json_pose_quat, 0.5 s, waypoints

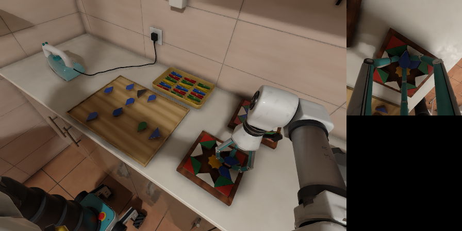R 485 -489 52, 0 0 -100, -100 1 0, 35, tips 0 -23 199, 21 12 199, -20 12 199. Base. Camera 144 -430 598, 56 31 -76, 54 -84 5
{"arm": {"position": [0.485, -0.489, 0.052], "rotation": [0.001, -0.705, 0.709, 0.000], "gripper": 0.035, "thumb": [0.000, -0.023, 0.199], "index": [0.021, 0.012, 0.199], "middle": [-0.020, 0.012, 0.199]}, "base": [0.000, 0.000, 0.000]}

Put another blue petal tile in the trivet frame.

{"arm": {"position": [0.484, -0.488, 0.041], "gripper": 0.020, "thumb": [0.000, -0.017, 0.198], "index": [0.014, 0.006, 0.197], "middle": [-0.013, 0.007, 0.197]}}
